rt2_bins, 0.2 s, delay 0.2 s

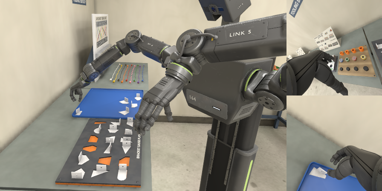R 400 -689 92, 0 0 -100, 61 -79 -1, 20, tips 13 23 104, 20 56 106, 6 56 105, -8 34 55, -18 32 50. L 459 116 324, 0 0 -100, -100 0 0, 81, tips 13 10 103, 18 -89 104, 3 -90 105, -11 -90 102, -24 -88 86. Base. Camera 756 485 571, -54 -77 -35, -82 56 4

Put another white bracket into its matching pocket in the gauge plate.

0 128 128 127 128 128 128 191 128 128 128 128 128 128 128 128 128 128 128 128 128 128 128 128 128 128 128 128 128 0 128 128 128 128 128 128 128 128 128 128 128 128 128 128 128 128 128 128
